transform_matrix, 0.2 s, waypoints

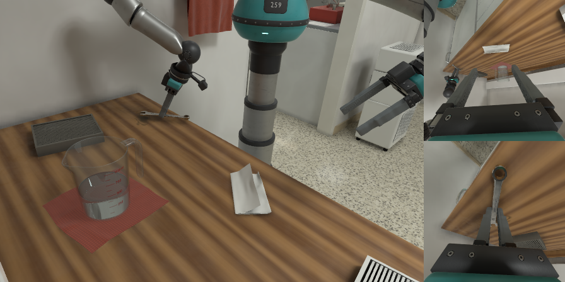R 101 -336 930, -7 -40 -92, 99 -13 -1, 13. L 451 140 1103, 1 -72 -69, 100 6 -4, 80. Camera 1064 -143 1390, -86 -2 -51, -4 100 3
right matrix: 0.119 0.991 -0.065 0.101 0.908 -0.135 -0.397 -0.336 -0.402 -0.012 -0.915 0.930; gripper: 0.013
left matrix: -0.065 0.998 0.015 0.451 0.687 0.055 -0.724 0.140 -0.724 -0.037 -0.689 1.103; gripper: 0.080

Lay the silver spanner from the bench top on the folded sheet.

right matrix: 0.030 0.999 -0.027 0.135 0.914 -0.038 -0.404 -0.328 -0.405 -0.013 -0.914 0.937; gripper: 0.000
left matrix: -0.065 0.998 0.014 0.452 0.687 0.055 -0.724 0.140 -0.724 -0.037 -0.689 1.103
